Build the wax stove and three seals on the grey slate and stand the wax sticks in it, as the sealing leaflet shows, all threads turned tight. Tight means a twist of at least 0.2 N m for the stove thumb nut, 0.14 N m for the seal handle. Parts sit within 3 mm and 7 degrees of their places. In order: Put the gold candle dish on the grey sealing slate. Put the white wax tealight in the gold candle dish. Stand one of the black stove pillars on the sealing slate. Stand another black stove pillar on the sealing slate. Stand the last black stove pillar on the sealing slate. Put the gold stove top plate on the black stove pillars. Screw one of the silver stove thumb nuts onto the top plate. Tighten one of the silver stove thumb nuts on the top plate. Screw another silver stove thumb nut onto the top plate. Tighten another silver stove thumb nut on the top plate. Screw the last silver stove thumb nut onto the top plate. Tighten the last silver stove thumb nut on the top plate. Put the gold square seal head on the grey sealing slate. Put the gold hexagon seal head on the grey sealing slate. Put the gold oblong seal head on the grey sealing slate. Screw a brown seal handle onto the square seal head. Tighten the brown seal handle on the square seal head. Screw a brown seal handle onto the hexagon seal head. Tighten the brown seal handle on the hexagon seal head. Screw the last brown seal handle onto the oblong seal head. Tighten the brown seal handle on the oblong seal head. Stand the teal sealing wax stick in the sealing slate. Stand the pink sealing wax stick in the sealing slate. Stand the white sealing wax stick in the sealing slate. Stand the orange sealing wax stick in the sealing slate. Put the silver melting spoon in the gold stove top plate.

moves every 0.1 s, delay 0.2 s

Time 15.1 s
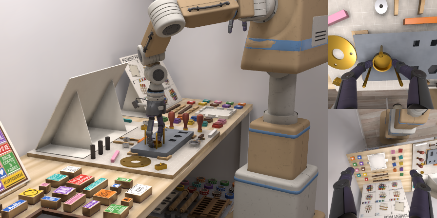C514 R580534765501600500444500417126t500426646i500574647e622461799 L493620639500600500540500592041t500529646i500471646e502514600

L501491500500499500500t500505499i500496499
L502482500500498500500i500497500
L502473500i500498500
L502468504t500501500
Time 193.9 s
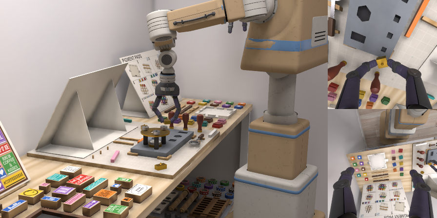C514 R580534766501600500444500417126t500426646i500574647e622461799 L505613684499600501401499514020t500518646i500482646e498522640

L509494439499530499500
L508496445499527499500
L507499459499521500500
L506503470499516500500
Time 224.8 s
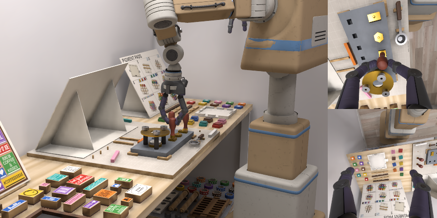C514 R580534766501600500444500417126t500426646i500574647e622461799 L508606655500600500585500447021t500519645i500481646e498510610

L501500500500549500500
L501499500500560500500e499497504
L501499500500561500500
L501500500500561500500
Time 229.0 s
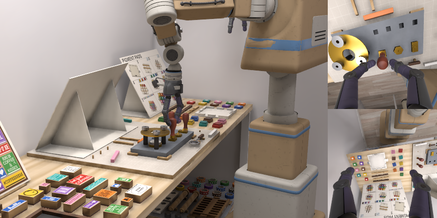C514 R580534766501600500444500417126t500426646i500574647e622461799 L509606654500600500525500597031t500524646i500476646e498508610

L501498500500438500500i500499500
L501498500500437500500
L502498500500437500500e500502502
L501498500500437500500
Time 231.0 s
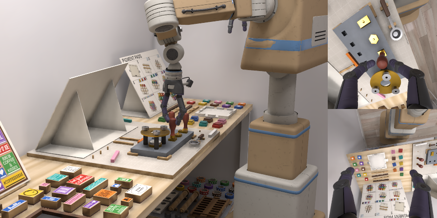C514 R580534766501600500444500417126t500426646i500574647e622461799 L508605655500600500586500448032t500525646i500476646e499513608

hold
L502498500
hold
hold
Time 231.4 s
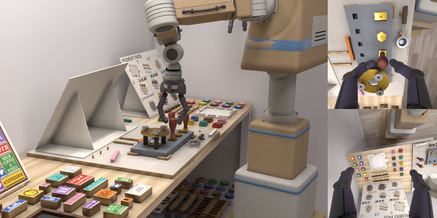C514 R580534766501600500444500417126t500426646i500574647e622461799 L509606655500600500592500461032t500525646i500476646e499513608

Lt500496500i500504500
hold
Lt500496500i500504500
Lt500496500i500504500
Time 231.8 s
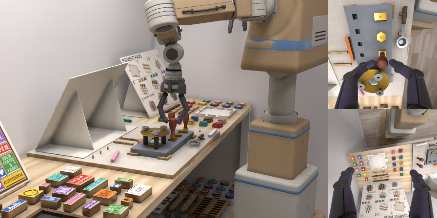C514 R580534766501600500444500417126t500426646i500574647e622461799 L509605655500600500592500461026t500521646i500478646e499513608

Lt500498500i500504500
Li500503499
Lt500493497i500511496
Lt500487495i500518493
L501499500500504500500t500486494i500520492
L501498500500525500500t500486495i500520492
L501498500500548500500
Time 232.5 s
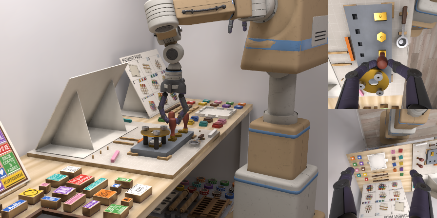C514 R580534766501600500444500417126t500426646i500574647e622461799 L509606655500600500591500459021t500519645i500481646e499513608

L501498500500560500500e499497503
L501499500500563500500
L501499500500562500500
L501499500500564500500e499497503
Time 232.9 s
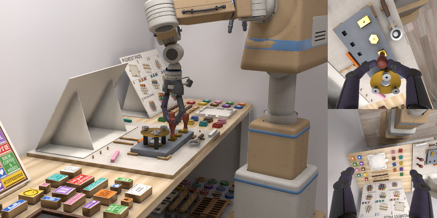C514 R580534765501600500444500417126t500426646i500574647e622461799 L508606655500600500539500408021t500519645i500481646e499512609

L501498500500563500500
L501498500500564500500
L501499500500562500500e498495502
L501499500500563500500
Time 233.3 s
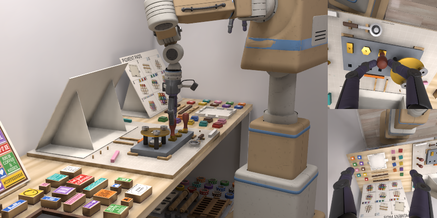C514 R580534766501600500444500417126t500426646i500574647e622461799 L508606655500600500461500408021t500519645i500481646e499511609

L501498500500563500500
L502499500500563500500
L501499500500562500500
L501499500500563500500e499497503
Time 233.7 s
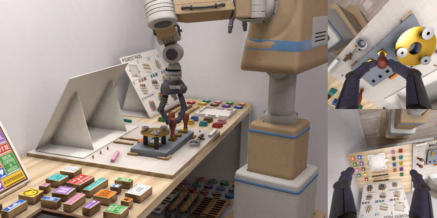C514 R580534766501600500444500417126t500426646i500574647e622462799 L508606655500600500404500472021t500519645i500481646e498510610

L501499500501563500500
L502498500501563500500
L502499500500562501500e498495503
L501499500500562501500
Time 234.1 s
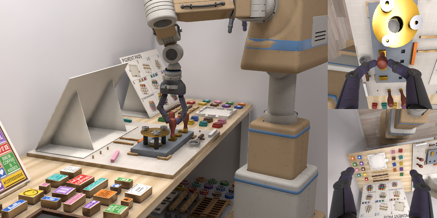C514 R580534766501600500444500417126t500426646i500574647e622461799 L508606655501600500425500567021t500519645i500481646e498509610

L501498500500563500500
L501499500500564500500
L501499500500563500500
L502499500500564500500e499497504
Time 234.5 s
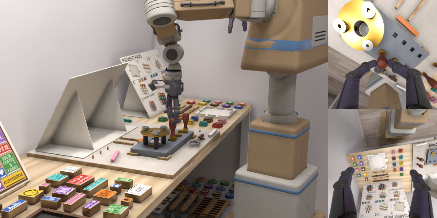C514 R580534766501600500444500417126t500426646i500574647e622461799 L508606655500600500504500600021t500518645i500481646e498508611

L501499500500563500500
L501499500500564500500
L501499500500564500500e498496501
L501499499501559500500
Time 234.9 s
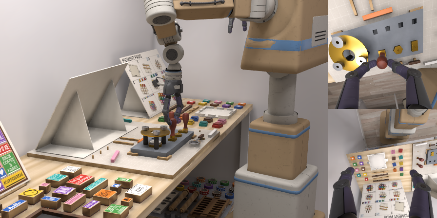C514 R580534766501600500444500417126t500426646i500574647e622461799 L509606655500600500581500558021t500519645i500481646e498507612

L501499499500538500500
L501499500500516500500
hold
hold
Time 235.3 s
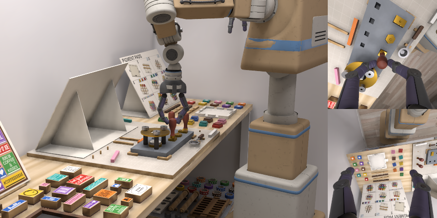C514 R580534766501600500444500417126t500426646i500574647e622461799 L509606655500600500600500506021t500519645i500481646e497506612

L502499500500499500500t500490497i500515495
L502499499500498500500t500497499i500505499
L501499500500496500500t500501500i500499500
L501499500500491500500t500503500i500497500
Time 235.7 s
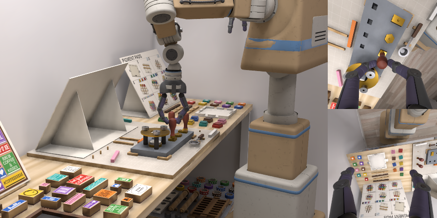C514 R580534766501600500444500417126t500426646i500574647e622461799 L509606655500600500600500507021t500519646i500481646e497506612

L501498500500471500500t500503500i500497500
L501498500500451501500e499499501
L501498500500440501500
L501498500500439500500t500501500i500499500
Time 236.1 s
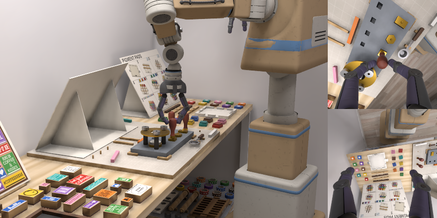C514 R580534766501600500444500417126t500426646i500574647e622461799 L508606655500600500594499535028t500522646i500478646e498506611

L501498500500437500500t500502500i500499500
L501498499500439500500i500499500
L502498500500439500500i500499500e500501502
L502498500500438500500
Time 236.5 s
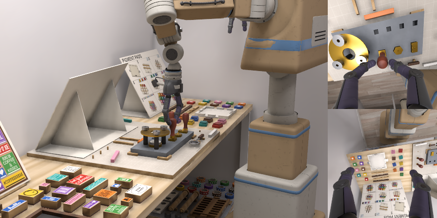C514 R580534766501600500444500417126t500426646i500574647e622461799 L508605655500600500534500594031t500524646i500477646e498508610

L501498500500437500500
L501498500500437500500
L501498500499438500500
L502499500500438500500e500502502
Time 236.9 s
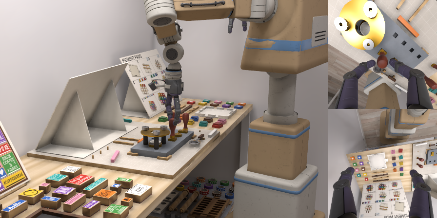C514 R580534766501600500444500417126t500426646i500574647e622461799 L508605654500600501448500586032t500525646i500476646e498508610

L501499500500438500500
L501498500500437500500
L501498500500438500500
L502499500500439500500e500502502
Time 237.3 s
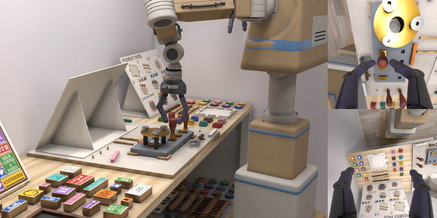C514 R580534766501600500444500417126t500426646i500574647e622461799 L508605655500600500400500503032t500525646i500476646e498509609

L501499500500437500500
L501499500500437500500
L501499500500438500500e500502502
L502499500500437500500
